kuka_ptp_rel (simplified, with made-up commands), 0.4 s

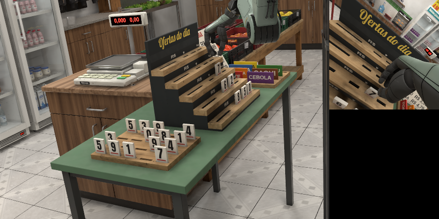R joints 74 15 96 33 -88 -53, 344 -472 1012, 4 -2 -100, 96 -26 4, 11, tips 19 41 149, 31 71 150, 8 71 150, -13 48 80. Torso joints 819. Base. Camera 19 1319 1391, 30 -90 -32, -95 -27 -13

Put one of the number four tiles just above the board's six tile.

PTP_REL {A1 0.01, A2 0.17, A3 0.40, A4 -0.01, A5 -0.50, A6 0.31}
GRIP(10.5)
SET_torso({t1 16.9})
